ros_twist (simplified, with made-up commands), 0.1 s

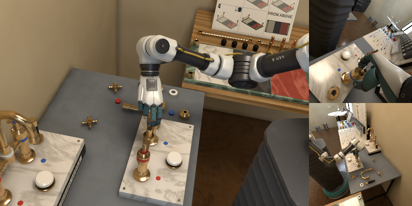R 405 -329 158, -1 0 -100, -3 100 0, 50, tips 15 14 124, 23 80 126, 6 79 125, -10 40 66, -21 39 60. Base. Camera 531 430 938, -12 -72 -69, -99 8 8

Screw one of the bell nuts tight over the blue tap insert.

twist: {linear: {x: 0.000, y: 0.000, z: 0.000}, angular: {x: 0.00, y: 0.00, z: 0.00}}
gripper: {position: 0.042}
thumb: {thumb_x: 0.000, thumb_y: 0.020, thumb_z: 0.000}
index: {index_x: 0.000, index_y: -0.010, index_z: 0.000}
middle: {middle_x: 0.000, middle_y: -0.010, middle_z: 0.000}
ring: {ring_x: 0.000, ring_y: 0.000, ring_z: 0.000}
little: {little_x: 0.000, little_y: 0.000, little_z: 0.000}
cmd_vel: {linear: {x: 0.000, y: 0.000}, angular: {z: 0.00}}
